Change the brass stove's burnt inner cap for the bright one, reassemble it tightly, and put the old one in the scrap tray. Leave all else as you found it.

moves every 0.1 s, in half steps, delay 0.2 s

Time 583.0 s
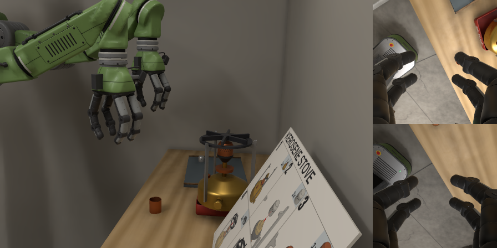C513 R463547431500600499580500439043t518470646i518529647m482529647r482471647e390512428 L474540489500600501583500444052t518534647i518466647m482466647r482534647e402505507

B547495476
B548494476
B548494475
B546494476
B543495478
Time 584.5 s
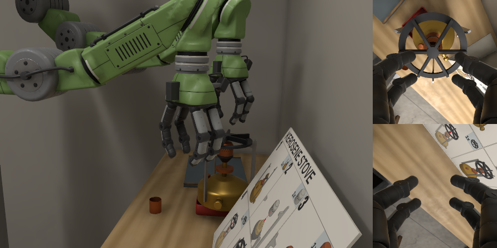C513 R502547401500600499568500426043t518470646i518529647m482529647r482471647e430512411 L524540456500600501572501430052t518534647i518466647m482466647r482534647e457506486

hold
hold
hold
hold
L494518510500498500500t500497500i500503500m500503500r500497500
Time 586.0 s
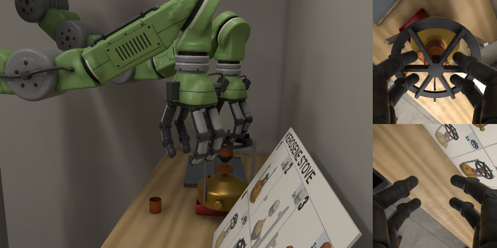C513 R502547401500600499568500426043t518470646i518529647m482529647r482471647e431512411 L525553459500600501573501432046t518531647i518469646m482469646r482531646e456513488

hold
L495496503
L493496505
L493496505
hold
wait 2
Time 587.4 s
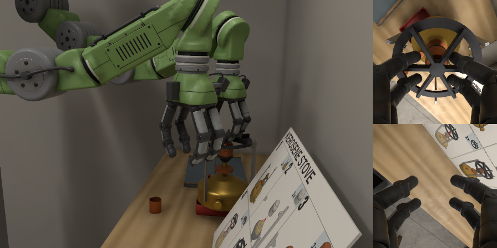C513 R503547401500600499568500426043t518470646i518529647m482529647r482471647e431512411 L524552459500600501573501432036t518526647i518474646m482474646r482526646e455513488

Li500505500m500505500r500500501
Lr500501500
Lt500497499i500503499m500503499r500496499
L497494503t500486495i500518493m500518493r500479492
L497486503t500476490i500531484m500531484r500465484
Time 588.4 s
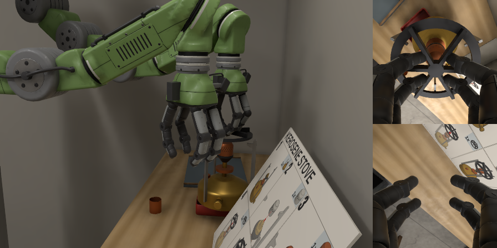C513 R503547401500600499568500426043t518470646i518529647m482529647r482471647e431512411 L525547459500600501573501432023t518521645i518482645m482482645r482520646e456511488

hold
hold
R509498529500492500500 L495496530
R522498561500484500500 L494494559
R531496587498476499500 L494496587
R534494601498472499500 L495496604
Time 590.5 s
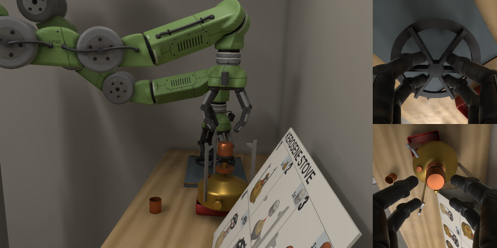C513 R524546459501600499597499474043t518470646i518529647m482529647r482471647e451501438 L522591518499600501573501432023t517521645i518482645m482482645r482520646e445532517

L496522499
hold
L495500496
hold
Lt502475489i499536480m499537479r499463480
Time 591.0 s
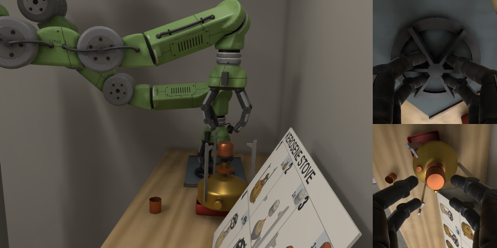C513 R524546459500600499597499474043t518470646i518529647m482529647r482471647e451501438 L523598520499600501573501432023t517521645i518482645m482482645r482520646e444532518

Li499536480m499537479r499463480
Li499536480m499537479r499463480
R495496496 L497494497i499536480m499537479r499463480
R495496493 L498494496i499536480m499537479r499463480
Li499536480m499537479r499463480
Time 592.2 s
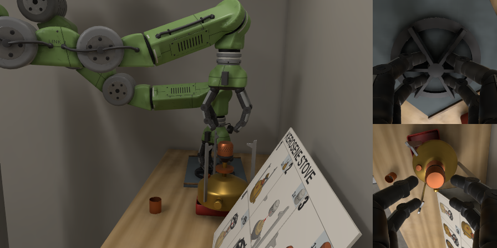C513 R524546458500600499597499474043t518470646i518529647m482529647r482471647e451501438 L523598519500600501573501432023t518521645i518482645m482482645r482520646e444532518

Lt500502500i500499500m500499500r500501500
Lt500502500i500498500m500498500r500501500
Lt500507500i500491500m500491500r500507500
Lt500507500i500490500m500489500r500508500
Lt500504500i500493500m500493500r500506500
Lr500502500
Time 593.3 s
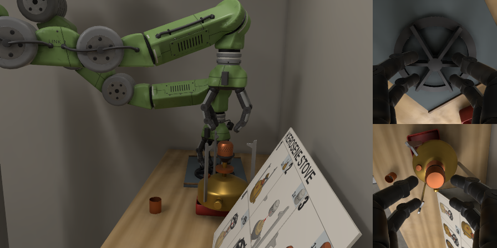C513 R524546458500600499597499474043t518470646i518529647m482529647r482471647e451501438 L523593518500600501574500432045t518530646i518470646m482470646r482530647e444532517

L487466439480440511500
L486468440478440510500
L483468437478438507500
L481468439478440505500
L484466439477440502500
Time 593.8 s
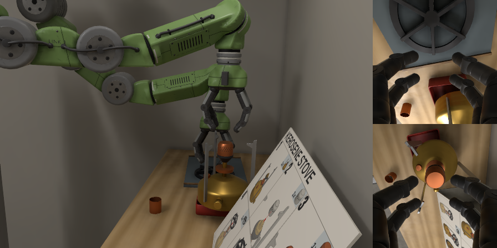C513 R524546458500600499597499474043t518470646i518529647m482529647r482471647e451501438 L520584504496598483597500476045t518530646i518470646m482470646r482530647e445531516

L483470443479444500500
L485474450480452499500
L489482464486466498500
L493490483493484499500
L495498496
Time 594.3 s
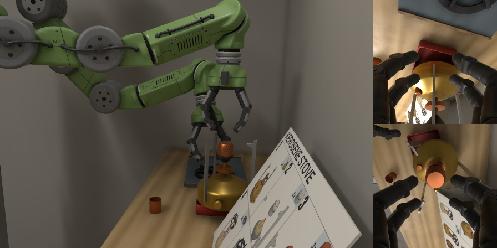C513 R524546458500600499597499474043t518470646i518529647m482529647r482471647e451501438 L517576489509593466597501526045t518530646i518470646m482470646r482530647e436538514

hold
hold
R496498499 L498498499
R496502499t500502500i500497500m500497500r500503500 Lt501498500i500502500m500502500r500497500
R497518500t500503500i500495499m500495499r500505499 L501502490t501493500i500508500m500508500r500491500
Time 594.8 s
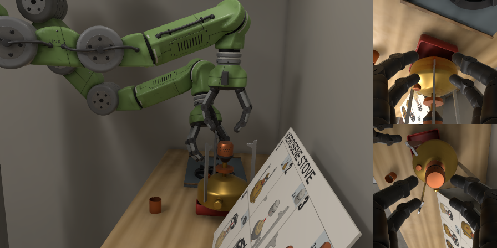C513 R524546458500600499597499474043t518470646i518529647m482529647r482471647e451501438 L516576488510593464596501530045t518530646i518470646m482470646r482530647e434539514

R497534500t500512497i500482495m500482495r500518495 L504506480t500489500i500511500m500511500r500488500
R497538500t500501500i500497500m500497500r500503500 L505508475t500498500i500503500m500503500r500496499
R497532500t500499501i500503501m500503501r500497501 L504510477t500490497i500516495m500516495r500484494
R498526499 L504510477t500497500i500503500m500503500r500497500
R498522499 L504506480t500494499i500508498m500508498r500492498
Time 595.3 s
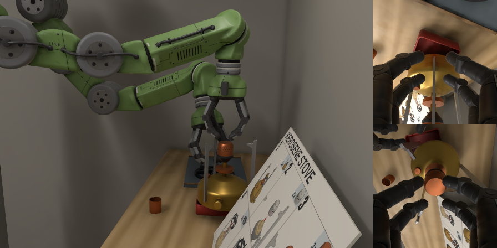C513 R524553459500600499597500474027t518477645i518520645m482520645r482480645e451504438 L518578484510593464596501529029t518523646i518478646m482478646r482521646e435539513

R497520497 L502502489t500486495i500519492m500519492r500481492
R496518499 Lt500502501i500498501m500498501r500502501
R497512497 Lt500495499i500507498m500507498r500494498
Lt500508504i500487506m500489505r500513506
Lm500492503r500509503
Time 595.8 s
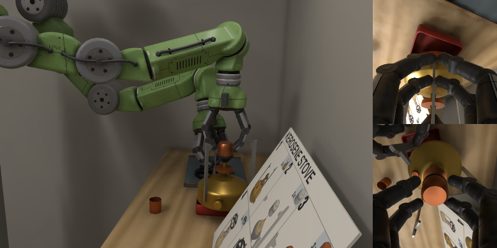C513 R525559459500600499597499474036t518474647i518526646m482526646r482474646e451507438 L519579481510593464596501529006t519513644i518491643m482489643r482509643e436538511

Li500491503m500491503r500509503
Rt500503500i500498500m500498500r500502500 Lt500499501i500501501m500502501r500498501
Rt500506500i500496500m500496500r500504500 Lt500495500i500505500m500505500r500495500
Ri500496500m500496500r500504500
Rt500505500i500496500m500496500r500504500 Lt500495500i500505500m500506500r500494500
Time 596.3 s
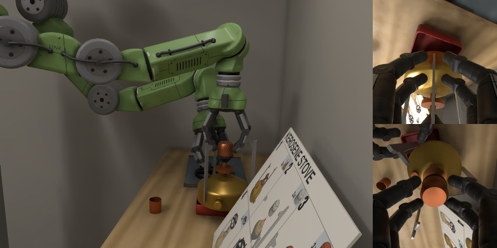C513 R525559459500600499597499474032t518477647i518524646m482524646r482476646e451507438 L519579481510593464596501529015t519516647i518485647m482484647r482515647e436538511

Rt500505500i500496500m500496500r500504500 Lt500495500i500505500m500505500r500495500
Rt500506499i500496500m500496500r500504500 Lt500495500i500505500m500505500r500495500
Rt500500499i500496500m500496500r500504500 Lt500495500i500505500m500506500r500494500
Ri500496500m500501500r500499500 Lt500495500i500505500m500506500r500494500
Rt500506498i500493498m500493498r500507498 Lt500497498i500505497m500506497r500494497
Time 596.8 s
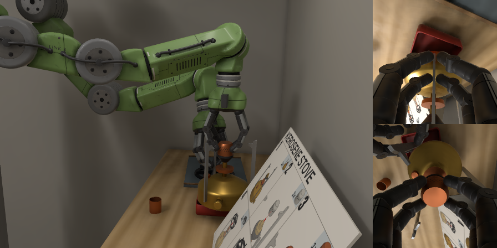C513 R525559459500600499597499474021t519482647i518519646m482520647r482480647e451507438 L519579481510593464596501529001t519508647i518491647m482490647r482509647e436538511

Rt500518494i500480492m500479491r500522491 Lt500490494i500516491m500518490r500483490
Rt500525489i500470484m500467484r500534483 Lt500481488i500528481m500531480r500471480
Rt500523489i500469483m500466482r500534482 Lt500476484i500534475m500537473r500464474
Rt499522489i500469483m500466482r500534482 Lt500477485
Li500533476m500536474
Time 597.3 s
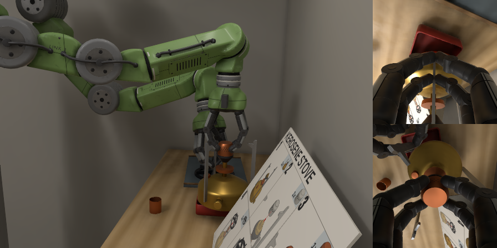C513 R525560459500600499597500474013t520487645i518515645m482518646r482482646e451507438 L519580481510593464596501529000t519505645i518495645m482492646r482506646e436538511

R496496499r500534481 Li500533477m500536475
Ri500469483
R496496499500498500500
R496496499500490500500
R497496497500478500500
R497496497500460500500t498522488i500466480m500464479r500537479
R496496499500440500500
R496496499500416500500t497522488m500466480
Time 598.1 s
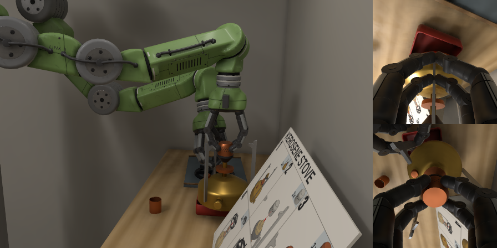C513 R525560459500600499598499482011t520488645i518515645m482517645r482483646e450507438 L519580481510593464596501529000t519505645i518495645m482493646r482506646e436538511

R496494499500398500500
R496494499500390500500
R496494499500386500500
R497494497500388500500 L496496499
R497494497500388500500e504474498 Le504498498
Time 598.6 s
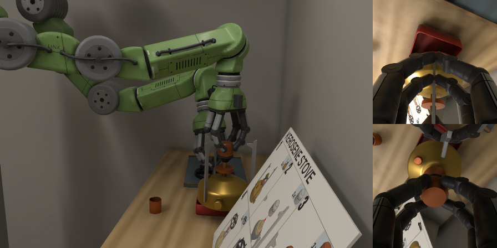C513 R525560459501600499583500556010t521489645i518515645m482515645r482483645e450505438 L519580481510593464596501529000t519505645i518495645m482493646r482506646e436538511

R497494497500386500500
R496494499500388500500
R497494497500388500500
R497494497498388499500
R496494499498388499500
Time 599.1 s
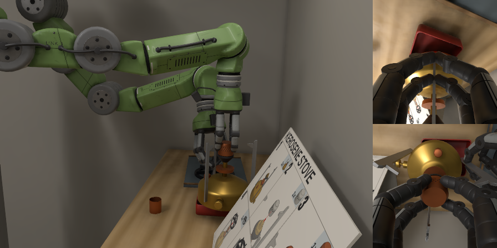C513 R525559459501600501494499600010t521489645i518515645m482515645r482483645e450501438 L519580481510593464596501529000t519505645i518495645m482493646r482506646e436539511

R497496500500388500500
R497496500500388500500e506488500
R497496500500388500500e503500500
R497494500498388499500
R497494500498388499500e504500501 Le506498500
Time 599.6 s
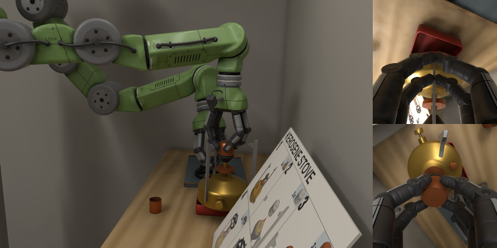C513 R525559459500600501411499546010t521489645i518515645m482516645r482483645e450497437 L519580481510593464596501529000t519505645i518495645m482493646r482506646e436539511

R496494502500388500500
R494494500500388500500e503500500 Le503494500
R494494500500388500500
R494494500500388500500e503498500
R496496499500388500500
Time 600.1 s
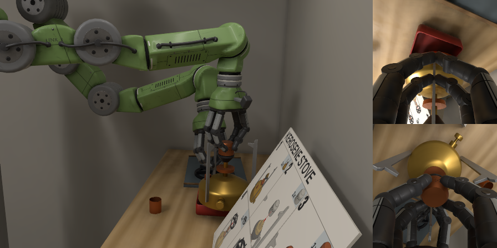C513 R525559459499600500421499439010t521489645i518515645m482516645r482483645e450497438 L519580481510593464596501529000t519505645i518495645m482493646r482506646e435539511

R496496499500388500500e503502500 Le506498500
R496496499500388500500
R494496500501388498500e500496500
R494496500501388498500e501496498
R494496500500396500500
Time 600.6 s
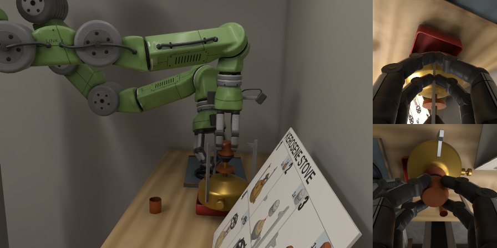C513 R525559459499600499501499400010t521489645i518515645m482516645r482483645e450497438 L519580481510593464596501529000t519505645i518495645m482493646r482506646e436539511

R494496500500434500500
R494496500500474500500
hold
hold
Rt497521488r500535480
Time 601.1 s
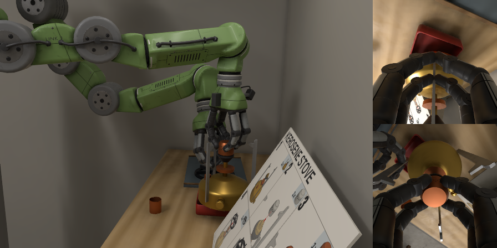C513 R525559459500600499566499425010t521489645i518515645m482516645r482483645e450496438 L519580481510593464596501529000t519505645i518495645m482493646r482506646e436539511

Rt497514492i500475487m500475487r500527487
R493494499t498499499i500494497m500493497r500508497
Rt498488502i500508501m500507501r500494501
Rt498487502i500510501m500509501r500492501
Rt497487502i500510501m500509501r500492501
Rt498494501
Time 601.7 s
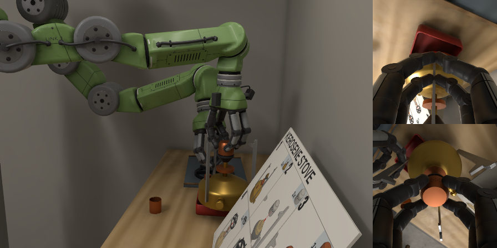C513 R525559459500600499567499425021t520482646i518519646m482519646r482481646e450496438 L519580481510593464596501529000t519505645i518495645m482493646r482506646e436539511

Rt499499500i500502500m500501500r500498500
Rt500502500i500499500r500501500
Rr500501500
Rm500499500
R497490497500508500500
R497484497500522500500
R496486499501554498500
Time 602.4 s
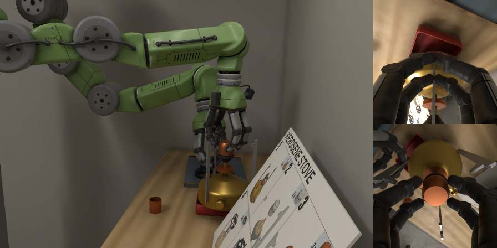C513 R525559459500600499566499425033t518476647i518525646m482525646r482476647e450495438 L519580481510593464596501529000t519505645i518495645m482493646r482506646e436539511

R494494498501584498500
R494498498500600500500
R497498497500604500500
R496496499500604500500
R496496499500604500500
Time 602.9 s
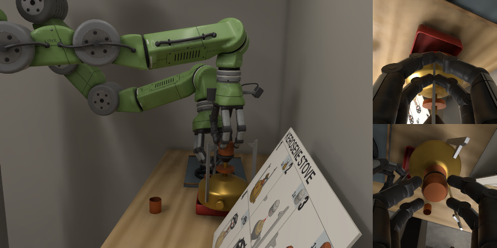C513 R525557459500600499516500401033t518476647i518525646m482525646r482476647e450498437 L519580481510593464596501529000t519505645i518495645m482493646r482506646e436539511

R496498499500604500500
R496498499500604500500
R497498497500602500500
R496498499500602500500
R496498499500604500500
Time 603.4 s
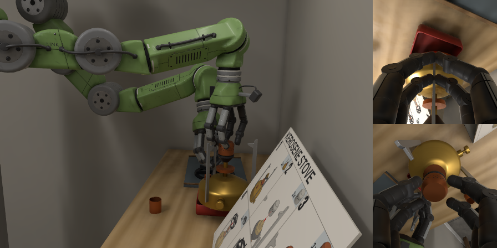C513 R524557459499600500428500430033t518476647i518525646m482525646r482476647e450502438 L519580481510593464596501529000t519505645i518495645m482493646r482506646e436539511

R496498499500604500500
R497498497500604500500
R495498496500604500500
R494498498500604500500
R496498499500602500500
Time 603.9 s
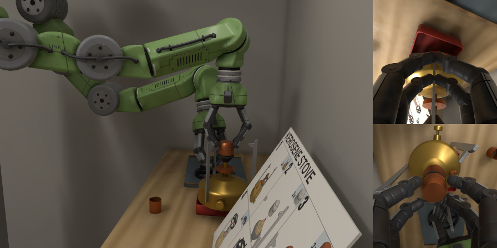C513 R525557459500600501404499528033t518476647i518525646m482525646r482476647e451506438 L519580481510593464596501529000t519505645i518495645m482493646r482506646e436539511

R497496500500602500500
R496498499500598500500
R496508499500576500500
R497514497500550500500
R497508497501524498500
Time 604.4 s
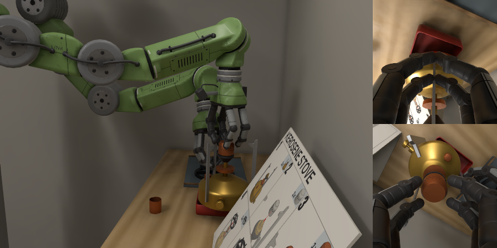C513 R525557459500600501457500590033t518476647i518525646m482525646r482476647e451508438 L519580481510593464596501529000t519505645i518495645m482493646r482506646e436539511

R496502499501508498500
hold
hold
R495496496t500504500i500498500m500497500r500503500
Rt500506500i500496500m500495500r500505500
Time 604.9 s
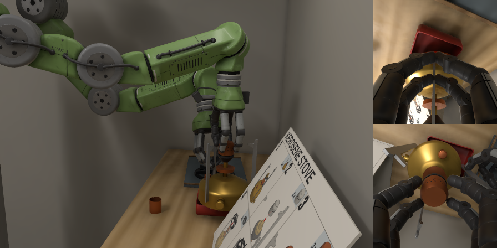C513 R525559459501600501479499598033t518476647i518525646m482525646r482476647e451509438 L519580481510593464596501529000t519505645i518495645m482493646r482506646e436539511

R495498496t500506500r500505500
Rt500506500i500496500m500495500r500505500
Rt500503500i500496500m500499500r500505500
Rt500500499i500496501r500501500
Ri500496500m500500499
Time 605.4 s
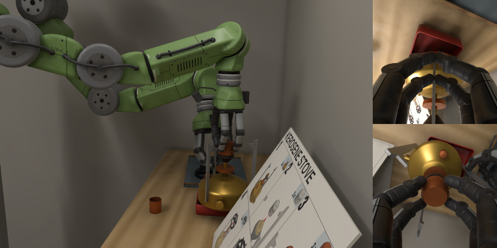C513 R525559459501600501479499598022t518482647i518520646m482521647r482480647e451510438 L519580481510593464596501529000t519505645i518495645m482493646r482506646e436539511

R496498499500494500500t500512495i500487495m500484494r500515494
R496498499498456499500t500523491i500474487m500470487r500530486
R497498497498414499500t500529485i500464478m500461478r500540476
R497496497500394500500t500526487i500466480r500540477
R496496499500390500500m500462479
R494494498500390500500t498523487r500537478
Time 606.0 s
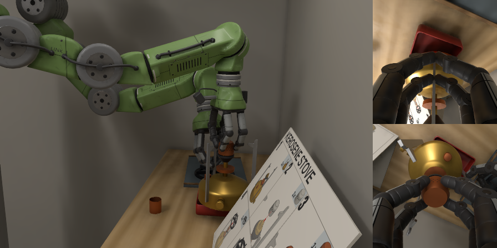C513 R525559459501600501441500581011t520488645i518515645m482518645r482483646e451509438 L519580481510593464596501529000t519505645i518495645m482493646r482506646e436539511

R494494498500388500500
R496494499500390500500
R496494499498390499500
R496494499498390499500
R496494499500390500500
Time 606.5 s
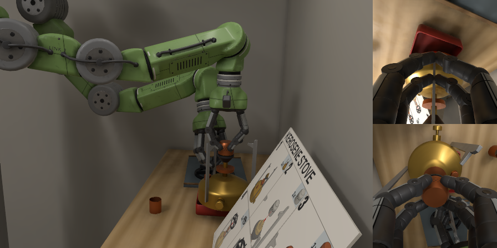C513 R525559459499600501400499503010t521490645i518515645m482517645r482483646e450506438 L519580481510593464596501529000t519505645i518495645m482493646r482506646e436539511

R496494499500390500500
R496494499500388500500
R494494498500390500500
R494494498498390499500
R494494498498390499500
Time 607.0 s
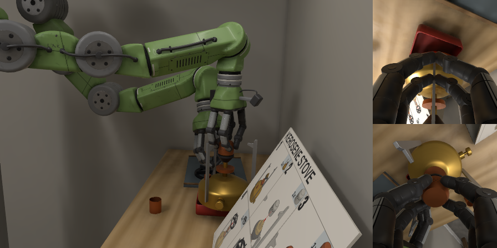C513 R525559459499600500454499411010t521490645i518515645m482517645r482483646e450502438 L519580481510593464596501529000t519505645i518495645m482493646r482506646e436539511

R494494498500390500500
R494494498500390500500
R494494498500396500500
R496494499500434500500 L497496500
hold
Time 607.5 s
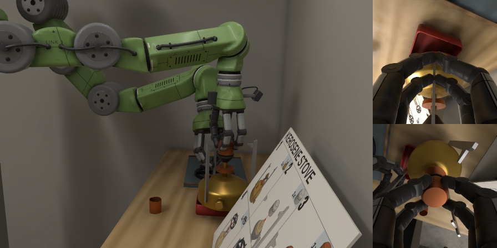C513 R525559459500600499542499409010t521490644i518515645m482517645r482483646e450499438 L519580481510593464596501529000t519505645i518495645m482493646r482506646e436539511

hold
hold
R494494498t498519489i500470483m500467482r500534481
Rt498507496i500484493m500482493r500519492
Rt499492501i500502500m500501500r500500499
Rt499486502i500509502m500507501r500492501
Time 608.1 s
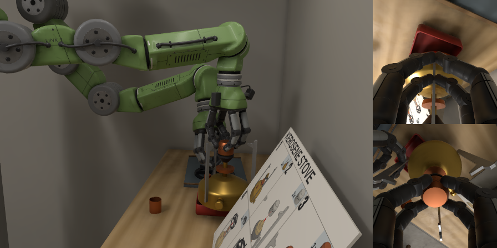C513 R525559459500600499566499425010t521490644i518515645m482517645r482483646e450497438 L519580481510593464596501529000t519505645i518495645m482493646r482506646e436539511

Rt498486502i500510502m500508501r500492501
Rt498489502i500509502m500508501r500493501
Rt498497500i500504500m500503500r500497500
Rt499501500i500500499r500500499
Rm500499500r500501500
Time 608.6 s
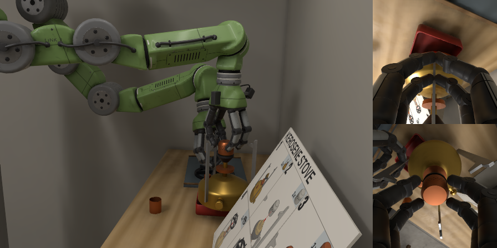C513 R525558459500600499566499425036t518474647i518526647m482525646r482475647e450497438 L519580481510593465596501529000t519505645i518495645m482493646r482506646e436539511

Ri500499500r500501500
R496494499501504498500t500501500
R497486497501510498500
R497482497500534500500
R496488499500570500500
R496496499500596500500
R494500498500602500500
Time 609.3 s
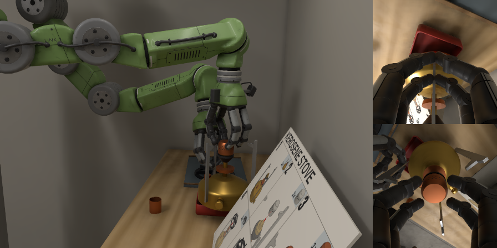C513 R525556458500600499551499414033t518476647i518525647m482525647r482476647e450497437 L519580481510593465596501529000t519505645i518495645m482493646r482506646e436539511

R496498499500604500500
R496500499500604500500
R496498499500604500500
R496498499500602500500
R496498499500602500500
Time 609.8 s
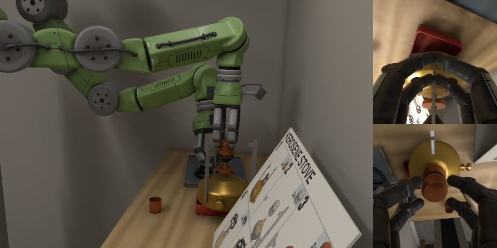C513 R525556459499600500469499405033t518476647i518525647m482525647r482476647e450501438 L519580481510593465596501529000t519505645i518495645m482493646r482506646e436539511

R496498499500604500500
R496498499500604500500
R496496499500604500500
R494498498498604499500
R494498498498604499500
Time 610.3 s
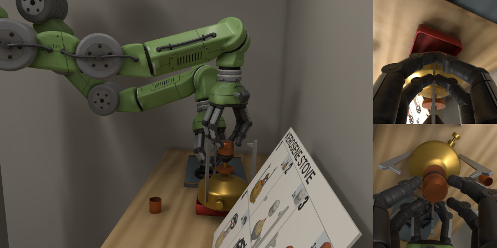C513 R525556459499600501404499471033t518476647i518525647m482525647r482476647e451505438 L519580481510593464596501529000t519505645i518495645m482493646r482506646e436539511

R496498499500602500500
R496498499501602498500
R496498499501604498500
R496498499500604500500
R497502497500588500500
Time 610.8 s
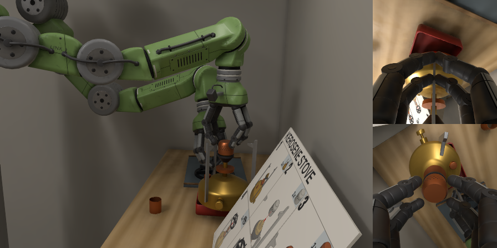C513 R525556459501600501427500568033t518476647i518525647m482525647r482476647e451508438 L519580481510593464596501529000t519505645i518495645m482493646r482506646e436539511

R497512497500562500500
R497512497500536500500
R496504499500516500500
hold
hold
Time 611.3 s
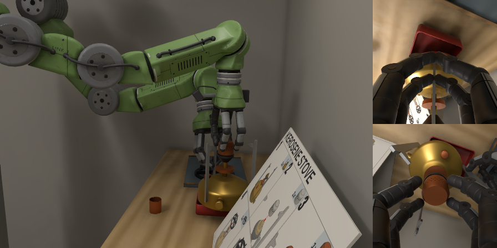C513 R525558459501600500477500597033t518476647i518525647m482525647r482476647e451509438 L519580481510593464596501529000t519505645i518495645m482493646r482506646e436539511

hold
Rt500505500i500495500m500495500r500505500
R496498499
Rt500505500i500495500m500495500r500505500
Rt500505500i500495500m500495500r500505500
Rt500505500i500495500m500499500r500505500
